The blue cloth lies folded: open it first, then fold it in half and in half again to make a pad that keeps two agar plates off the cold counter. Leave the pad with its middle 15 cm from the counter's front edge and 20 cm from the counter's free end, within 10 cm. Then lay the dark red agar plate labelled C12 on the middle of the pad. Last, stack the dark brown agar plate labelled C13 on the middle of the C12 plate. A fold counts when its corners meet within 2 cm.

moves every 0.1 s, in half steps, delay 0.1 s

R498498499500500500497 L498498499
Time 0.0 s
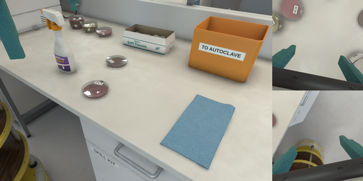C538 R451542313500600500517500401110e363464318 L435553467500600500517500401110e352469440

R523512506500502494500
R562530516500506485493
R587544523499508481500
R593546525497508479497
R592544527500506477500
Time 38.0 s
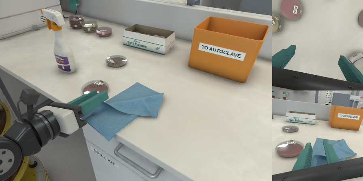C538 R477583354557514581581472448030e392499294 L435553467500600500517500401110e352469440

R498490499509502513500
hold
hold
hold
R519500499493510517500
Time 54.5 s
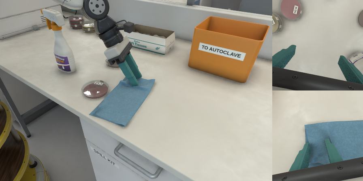C538 R502597389546588488474500403037e392502377 L435553467500600500517500401110e352469440

hold
R496482499
R496464499501500502500
R499454498
R499458496
R499472498
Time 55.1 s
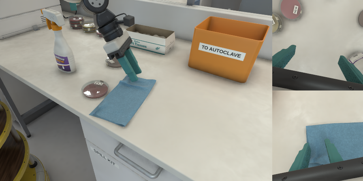C538 R502591389545588488474500403038e391499375 L435553467500600500517500401110e352469440

hold
hold
hold
R498500501498482506500
R494500507498462514497
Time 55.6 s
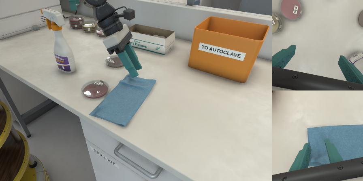C538 R502588389545588488474500403038e391498374 L435553467500600500517500401110e352469440

R494500507500450516500
R494498509500446516500
R494500509502444515500
R494500509503444513500
R494500509505444512500
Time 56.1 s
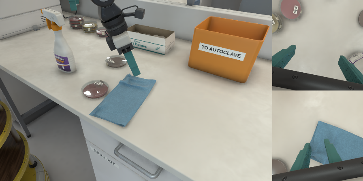C538 R501588391534594505519498402035e397499361 L435553467500600500517500401110e352469440

R493500511508444510496
R494500509509444506500
R492500508509444504500
R492500508512444503500
R494502509512444501497
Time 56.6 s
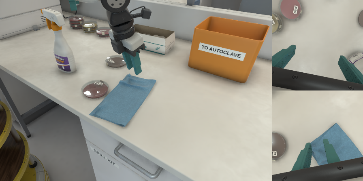C538 R500589394516595526570508429031e405507349 L435553467500600500517500401110e352469440

R494510507513448499500
R492520506513458497500
R493528502507476498500
R496528501502492499500
R496524501
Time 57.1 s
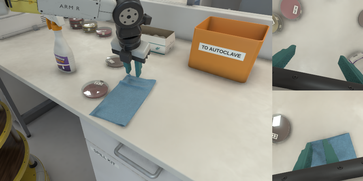C538 R499594396505592539590512459028e411519344 L435553467500600500517500401110e352469440

R496516499
R498508499
hold
hold
R496502499500500500490
R496502499500500500490
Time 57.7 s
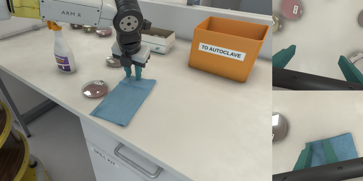C538 R499597396506592539590512459028e411521344 L435553467500600500517500401110e352469440

R494502498500500500490
hold
R496500499499500502503
hold
hold
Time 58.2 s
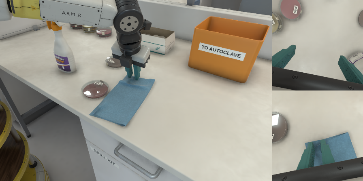C538 R499597396505592539590512459018e412521344 L435553467500600500517500401110e352469440

hold
hold
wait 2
R496502499497500497500
R496502499493500496500
R496502499491500496500
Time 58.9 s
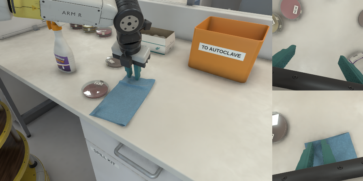C538 R499597396506592538591511459020e411521345 L435553467500600500517500401110e352469440

R496502499491500496500
hold
hold
hold
R496500499498498499490
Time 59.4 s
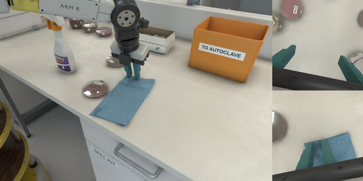C538 R499597396508594533591506459021e410518347 L435553467500600500517500401110e352469440

R496500499498498499490
R496500499500500500490
hold
R496500499500500500503
hold
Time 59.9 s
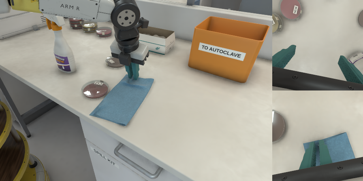C538 R499597396508594532591506459011e410518347 L435553467500600500517500401110e352469440

hold
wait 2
R496500499499500496500
R496502499498500491500
R496502499496500491500
R496502499496500493522
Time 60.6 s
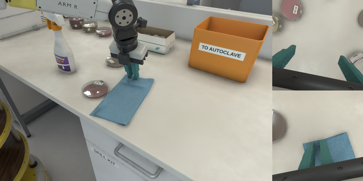C538 R499598396511594531591503459014e409515346 L435553467500600500517500401110e352469440

R497502497497500495500
hold
hold
R498502499
hold
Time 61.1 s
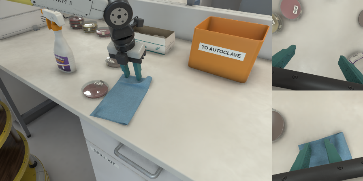C538 R499598396515595529591498459035e408512346 L435553467500600500517500401110e352469440

hold
hold
R496484499
R496466499
R498456499
R498460499
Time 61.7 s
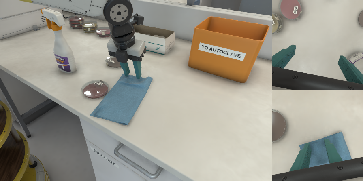C538 R499595396514595529591499459036e407511347 L435553467500600500517500401110e352469440

R498476499
hold
hold
hold
R483504508499518496495
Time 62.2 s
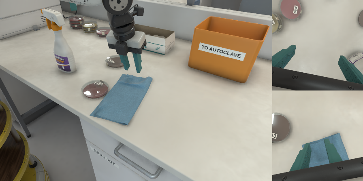C538 R499589396515595529591498459036e407509347 L435553467500600500517500401110e352469440

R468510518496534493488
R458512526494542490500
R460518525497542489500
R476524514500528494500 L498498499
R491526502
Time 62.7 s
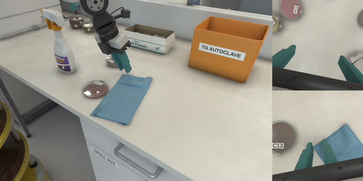C538 R491593402529594520574491433024e397495353 L435553467500600500517500401110e352469440

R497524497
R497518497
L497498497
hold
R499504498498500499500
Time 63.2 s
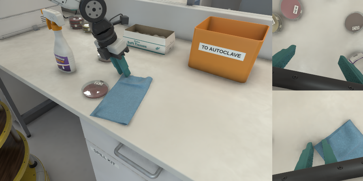C538 R491598402530594519573491432024e397496355 L435553467500600500517500401110e352469440

hold
hold
R506504491500500500476
R513504483
R513504483
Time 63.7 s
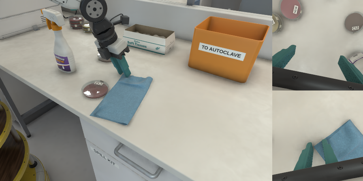C538 R491598402529594519573491432025e398496355 L435553467500600500517500401110e352469440

R507504489
hold
L496498499
hold
hold
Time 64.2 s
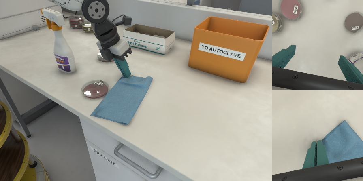C538 R493598400530594519572491432002e399497354 L435553467500600500517500401110e352469440

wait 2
R496498499
R496494499500500500516
hold
R498496499
hold
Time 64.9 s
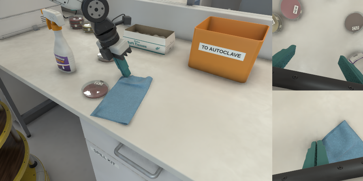C538 R493597400530594518572490432002e398497354 L435553467500600500517500401110e352469440

hold
hold
R499494498
R499474498
R497452495502496501510
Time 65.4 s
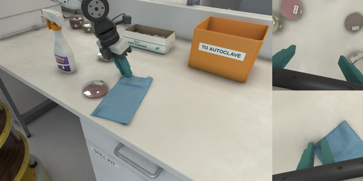C538 R493596400530594518572490432018e398497354 L435553467500600500517500401110e352469440

R497444481506482502500
R498452462509468504523 L499498498
R496470451511460505500
R495488449513454506534
R495496447515452504500
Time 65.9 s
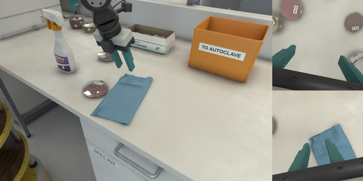C538 R492585392521593531587497451050e399494342 L435553467500600500517500401110e352469440

R496494445518454501512
R495492447521456499500
R495492449521456497510
R494496451519460497500
R494496459518466496500
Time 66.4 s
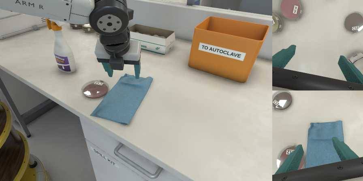C538 R492584379505586550599501488075e405506322 L435553467500600500517500401110e352469440

R496496476511480497500
hold
hold
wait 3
R498500501
R497500503
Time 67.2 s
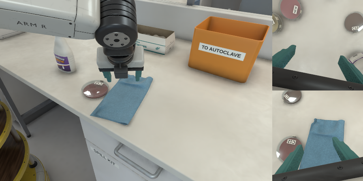C538 R491584373498582558600500504075e407513317 L435553467500600500517500401110e352469440

hold
hold
hold
R517504529493512502495
R538508560484526504489
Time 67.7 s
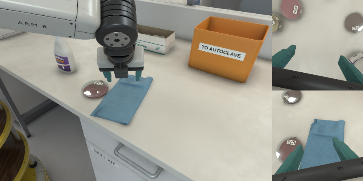C538 R492584374498582557600500503075e407513317 L435553467500600500517500401110e352469440

R551512582480534505500
R553516580482538504488
R545530572485532502500
R534542552487526501500
R517542529
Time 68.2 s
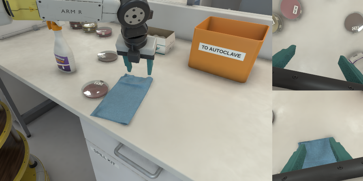C538 R505590394509590543596503473060e413524342 L435553467500600500517500401110e352469440

R504530507499506498500
R497522497501502498500
R493516496
hold
R494502498
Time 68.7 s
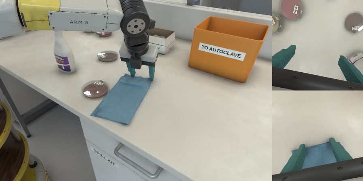C538 R507597396512591541595502469060e414531347 L435553467500600500517500401110e352469440

hold
hold
R494498498
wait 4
R494500498500500500514
hold
hold
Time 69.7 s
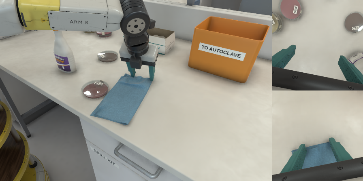C538 R507597396512591540595502469060e414531347 L435553467500600500517500401110e352469440

hold
hold
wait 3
R494474498
R491452494502498501500
R477450471506486500500
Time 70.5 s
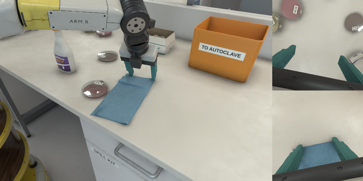C538 R507595396511591540595502469074e414531347 L435553467500600500517500401110e352469440

R460466442511474499500
R448484424516466496500
R444500421518464496500
R451508429518468496500
R460508442515472498500
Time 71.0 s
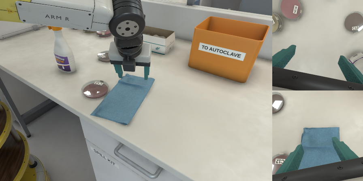C538 R498589382503586551600501492074e410517327 L435553467500600500517500401110e352469440

R476502467509484498500
R490500489
hold
hold
hold
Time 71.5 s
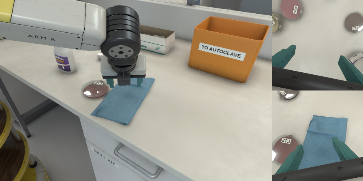C538 R493590374497582557600500505074e409517318 L435553467500600500517500401110e352469440

R496498499
R497498497
R497498497
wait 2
R501520498
R505538495
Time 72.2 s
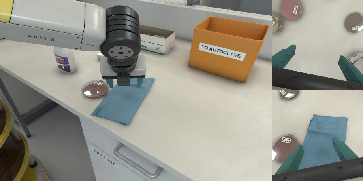C538 R493590374497582557600500505074e409517318 L435553467500600500517500401110e352469440

R503538495
R499524498
R496510499
hold
hold
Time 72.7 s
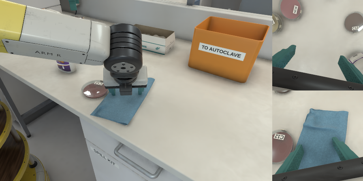C538 R494597373497582558600500505074e411521318 L435553467500600500517500401110e352469440

R514504479498506499500
R529504460498516499500
R533504453500526500500
R530504458500532500500
R524504463498536499500
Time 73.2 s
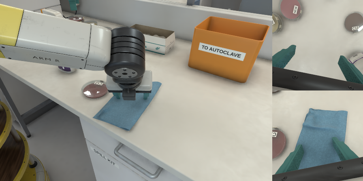C538 R499597367503582557600500494074e411523316 L435553467500600500517500401110e352469440

R521504466498538499500
R518504472500538500500
R519504474500538500500
R518504478498536499500
R517504482498536499500
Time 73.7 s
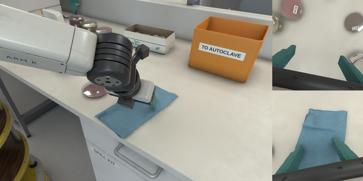C538 R505597358522582553592500461074e407514310 L435553467500600500517500401110e352469440

R514504485499538502500
R512504487500538500500
R510504486498536499500
R506504485498536501500
R504504485499538502500
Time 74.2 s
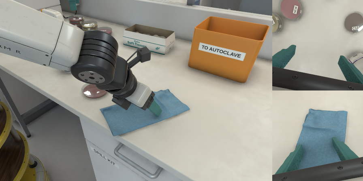C538 R510597354539582542574500433074e403506313 L435553467500600500517500401110e352469440

R500504484500538500500
R494504482500538500500
R491504481499538502500
R487504480498536501500
R485504479498536501500
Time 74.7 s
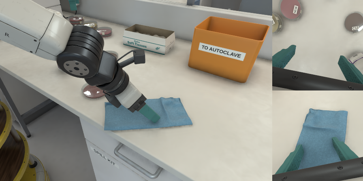C538 R510597350551582527547500412074e400497321 L435553467500600500517500401110e352469440

R481504478499538502500
R481504478500538500500
R479504478500538500500
R478504480499538502500
R479504484499536502500
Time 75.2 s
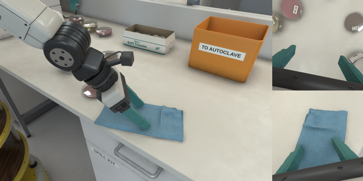C538 R507597346557582510518500402074e395490336 L435553467500600500517500401110e352469440

R480504489499536502500
R482504491499532502500
R485504494500526500500
hold
hold
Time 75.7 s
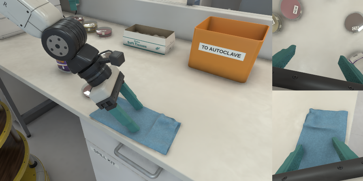C538 R503597342557582493487500401074e392489355 L435553467500600500517500401110e352469440

R494504498499502502500
hold
R496504499
R496498499
R496476501500498500500
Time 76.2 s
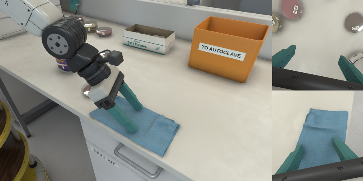C538 R502597342557582490483500401074e392489356 L435553467500600500517500401110e352469440

R495452503503492497490
R489456511508478492493
R480474522512466485486
R479486523513462483500
R482490522513466483500
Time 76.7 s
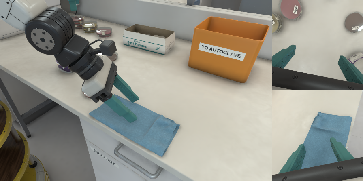C538 R500590345562579503498505400064e388481342 L435553467500600500517500401110e352469440

R484494523511468482486
R481496524511466480500
R479496523512466478500
R479494523513466474493e498574352
R476494529516462471500e495602346
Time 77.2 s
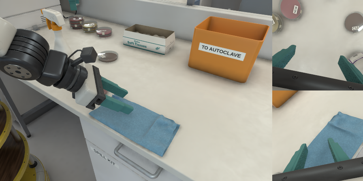C538 R496589351569567527527512404053e386486304 L435553467500600500517500401110e352469440

R473494530517458467493
R471492530516460463500
R472490528517462461493
R473490524516468465500
R476492519515472469500
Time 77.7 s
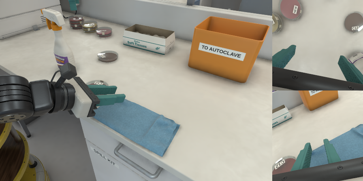C538 R489588359569542559561509422033e382520266 L435553467500600500517500401110e352469440

R476496521515474469492
R478502519513478468500
R478506519512480470500e462716517
R481520516510486478500e470674535
R491538512507492487500e480622538
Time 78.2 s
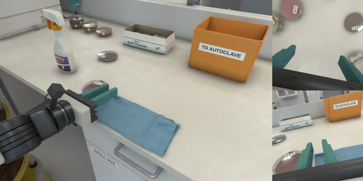C538 R483588364560513579580495441024e373575256 L435553467500600500517500401110e352469440

R496540509503496495500
R497530505
R498516501
hold
hold
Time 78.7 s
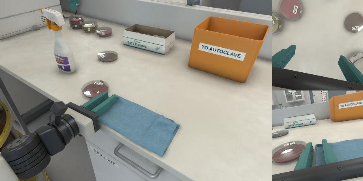C538 R482596366557506582582492444024e369594262 L435553467500600500517500401110e352469440

R507500496500500500476
R515500490
R515500491
R505500495
hold
